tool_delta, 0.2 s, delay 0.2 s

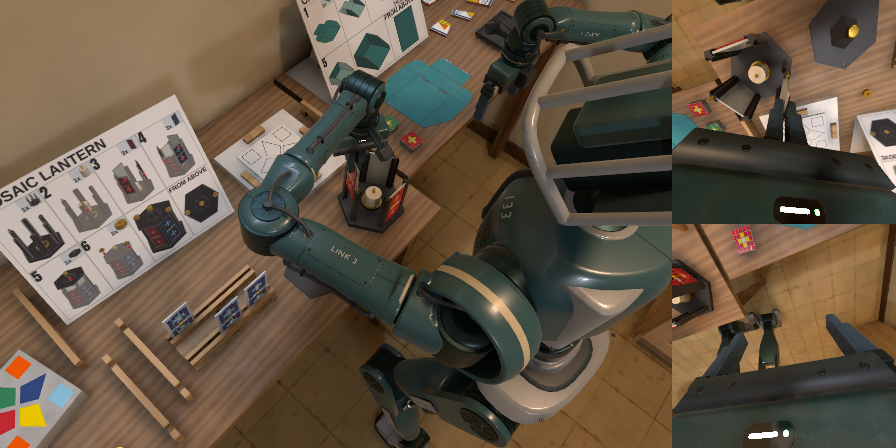R 399 807 804, 0 100 0, 74 0 67, 110. L 89 855 653, 1 100 0, -95 0 -31, 5. Base. Camera 1039, 5 86 51, 100 -6 0

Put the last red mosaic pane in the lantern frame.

R500500500 L500501511500500500495 B500500500
